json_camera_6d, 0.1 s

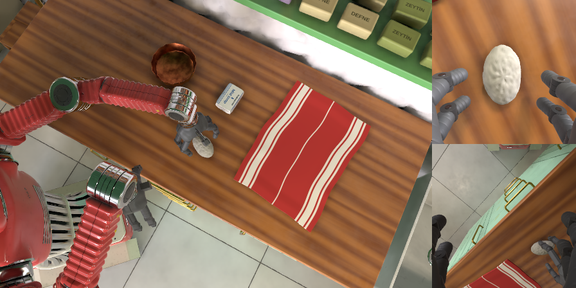R -197 137 898, 0 25 97, -29 -93 24, 126, tips 18 -74 147, 18 74 147, -18 74 147, -18 -74 147. L -54 -12 1141, 17 39 91, -81 58 -10, 83, tips 18 50 146, 18 -49 147, -18 -49 147, -18 49 147. Camera 1159, 0 -25 -97
{"right": {"position": [-0.197, 0.137, 0.898], "rotation": [-0.956, 0.283, -0.072, -0.292, -0.926, 0.239], "gripper": 0.126, "thumb": [0.018, -0.074, 0.147], "index": [0.018, 0.074, 0.147], "middle": [-0.018, 0.074, 0.147], "ring": [-0.018, -0.074, 0.147]}, "left": {"position": [-0.054, -0.012, 1.141], "rotation": [0.566, 0.714, -0.412, -0.807, 0.581, -0.102], "gripper": 0.083, "thumb": [0.018, 0.050, 0.146], "index": [0.018, -0.049, 0.147], "middle": [-0.018, -0.049, 0.147], "ring": [-0.018, 0.049, 0.147]}}

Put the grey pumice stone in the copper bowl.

{"right": {"position": [-0.197, 0.137, 0.898], "rotation": [-0.956, 0.283, -0.071, -0.292, -0.926, 0.239], "gripper": 0.126, "thumb": [0.018, -0.074, 0.147], "index": [0.018, 0.074, 0.147], "middle": [-0.018, 0.074, 0.147], "ring": [-0.018, -0.074, 0.147]}, "left": {"position": [-0.051, -0.004, 1.163], "rotation": [0.583, 0.739, -0.337, -0.804, 0.584, -0.110], "gripper": 0.084, "thumb": [0.018, 0.050, 0.146], "index": [0.018, -0.050, 0.147], "middle": [-0.018, -0.050, 0.147], "ring": [-0.018, 0.050, 0.147]}}
